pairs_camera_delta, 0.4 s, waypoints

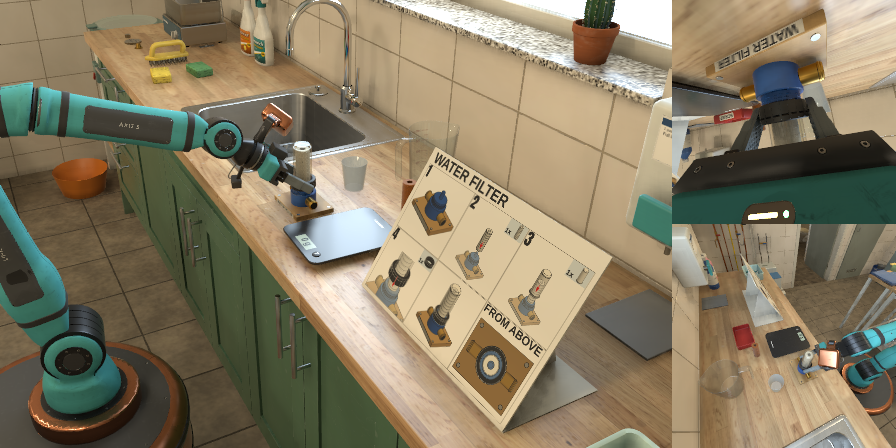R -73 -98 1584, 79 40 46, -24 -48 84, 58. Base. Camera 771, 0 -87 -50

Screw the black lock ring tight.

position x=+0 y=+0 z=+0 rotation rx=+0.0 ry=+7.2 rz=+4.2 grip=-10 | base forward=+0 left=-1 turn_left=+0.0
